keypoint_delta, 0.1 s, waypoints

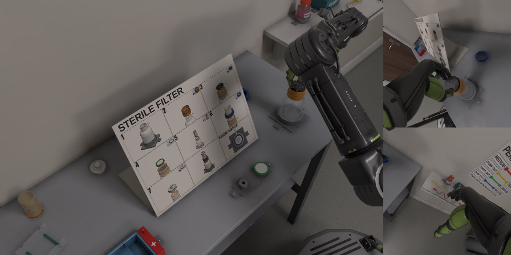R 652 681 1058, 0 100 0, -60 0 80, 96, tips 15 -12 123, 21 106 124, 4 106 125, -13 107 122, -28 104 102. L 330 819 880, -1 100 0, 94 1 35, 30, tips 15 -25 124, 24 -71 125, 6 -70 125, -10 -40 66, -21 -39 59. Base. Camera 1792, 0 76 65, 100 0 0

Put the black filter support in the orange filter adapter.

R500500500 L499501500514500505484498494t500508500i499494500m500493500r500500500l500500500 B500500500
